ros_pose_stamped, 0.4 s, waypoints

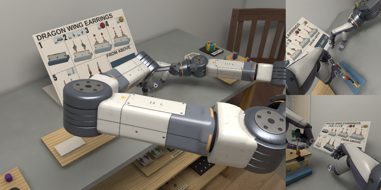R 684 114 54, 6 76 -64, 72 41 56, 30, tips 15 25 124, 21 69 125, 4 69 125, -12 70 122, -27 72 109. L 592 183 87, 7 -3 -100, -92 38 -8, 0, tips 18 -35 106, 19 -54 108, 7 -44 67, -9 -41 60, -21 -40 54. Base. Camera -148 599 715, 70 -39 -60, -48 -88 0
right_pose: {position: {x: 0.6842, y: 0.1141, z: 0.0541}, orientation: {x: -0.367, y: -0.829, z: -0.398, w: 0.142}}
right_gripper: {position: 0.0295}
right_thumb: {thumb_x: 0.0148, thumb_y: 0.0245, thumb_z: 0.1245}
right_index: {index_x: 0.0209, index_y: 0.0692, index_z: 0.1252}
right_middle: {middle_x: 0.0041, middle_y: 0.0689, middle_z: 0.1252}
right_ring: {ring_x: -0.0124, ring_y: 0.0700, ring_z: 0.1218}
right_little: {little_x: -0.0273, little_y: 0.0721, little_z: 0.1093}
left_pose: {position: {x: 0.5923, y: 0.1831, z: 0.0872}, orientation: {x: -0.555, y: 0.831, z: -0.033, w: 0.020}}
left_gripper: {position: 0.0000}
left_thumb: {thumb_x: 0.0176, thumb_y: -0.0350, thumb_z: 0.1058}
left_index: {index_x: 0.0187, index_y: -0.0543, index_z: 0.1081}
left_middle: {middle_x: 0.0066, middle_y: -0.0438, middle_z: 0.0670}
left_ring: {ring_x: -0.0094, ring_y: -0.0406, ring_z: 0.0597}
left_little: {little_x: -0.0209, little_y: -0.0402, little_z: 0.0537}
base: {forward: 0.0000, left: 0.0000, turn_left: 0.000}

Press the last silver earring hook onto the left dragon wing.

right_gripper: {position: 0.0297}
right_thumb: {thumb_x: 0.0153, thumb_y: 0.0238, thumb_z: 0.1243}
right_index: {index_x: 0.0209, index_y: 0.0693, index_z: 0.1253}
right_ring: {ring_x: -0.0125, ring_y: 0.0705, ring_z: 0.1218}
right_little: {little_x: -0.0274, little_y: 0.0724, little_z: 0.1092}
left_pose: {position: {x: 0.5964, y: 0.1827, z: 0.0875}, orientation: {x: -0.555, y: 0.831, z: -0.033, w: 0.020}}
left_thumb: {thumb_x: 0.0176, thumb_y: -0.0380, thumb_z: 0.1058}
left_index: {index_x: 0.0187, index_y: -0.0513, index_z: 0.1072}
left_middle: {middle_x: 0.0066, middle_y: -0.0438, middle_z: 0.0680}
left_ring: {ring_x: -0.0104, ring_y: -0.0411, ring_z: 0.0600}
left_little: {little_x: -0.0202, little_y: -0.0399, little_z: 0.0541}
base: {forward: 0.0000, left: 0.0001, turn_left: 0.000}
